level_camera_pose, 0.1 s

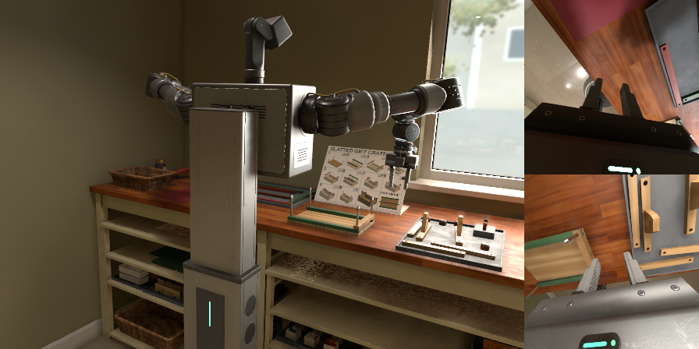R 533 328 1535, -3 100 2, 85 4 -53, 43. L -231 304 1876, 0 100 0, 97 0 25, 33. Base. Camera 515, 1 19 98, 100 -3 0
R633582634497600502585504447043 L442576719500600500597500525033 B500500500

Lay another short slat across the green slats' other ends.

R643583631496600503585505448043
